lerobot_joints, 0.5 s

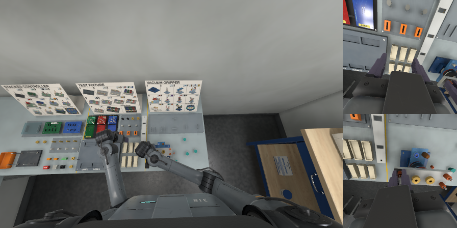R joints 3 -7 -66 83 13 -90 38, 228 143 147, 0 0 -100, 26 -97 0, 12. L joints -18 -7 21 111 -1 -91 -21, 299 349 155, 0 0 -100, 0 -100 0, 71. Torso joints 726. Base. Camera 212 -2 980, 31 -1 -95, -3 -100 0
{"right_j1.pos": 2.8, "right_j2.pos": -6.6, "right_j3.pos": -66.4, "right_j4.pos": 83.0, "right_j5.pos": 13.3, "right_j6.pos": -90.2, "right_j7.pos": 38.1, "right_grip.pos": 13, "left_j1.pos": -18.1, "left_j2.pos": -7.4, "left_j3.pos": 21.0, "left_j4.pos": 110.5, "left_j5.pos": -0.7, "left_j6.pos": -90.9, "left_j7.pos": -21.4, "left_grip.pos": 75, "t1.pos": 725.9, "forward.pos": 0.0, "left.pos": 0.0, "turn_left.pos": 0.0}

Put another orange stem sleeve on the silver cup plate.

{"right_j1.pos": 2.8, "right_j2.pos": -6.6, "right_j3.pos": -66.3, "right_j4.pos": 82.9, "right_j5.pos": 13.3, "right_j6.pos": -90.1, "right_j7.pos": 38.1, "right_grip.pos": 27, "left_j1.pos": -18.1, "left_j2.pos": -7.4, "left_j3.pos": 21.0, "left_j4.pos": 110.5, "left_j5.pos": -0.8, "left_j6.pos": -90.9, "left_j7.pos": -21.4, "left_grip.pos": 75, "t1.pos": 725.9, "forward.pos": 0.1, "left.pos": -0.1, "turn_left.pos": 0.0}
